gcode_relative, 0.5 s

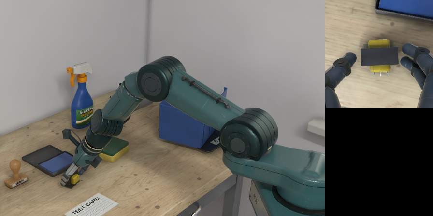R 580 -373 29, 43 -26 -87, -52 -85 0, 55, tips 0 -36 122, 10 34 123, -10 34 123. Camera 488 902 862, -11 -89 -44, -99 9 5

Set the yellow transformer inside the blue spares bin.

G91 G1 X0.7 Y-1.4 Z-1.0 A0.0 B0.0 C0.0 S32.5
M100 (thumb) 0.0 13.1 0.0
M100 (index) 0.0 -11.9 0.0
M100 (middle) 0.0 -12.5 -0.1
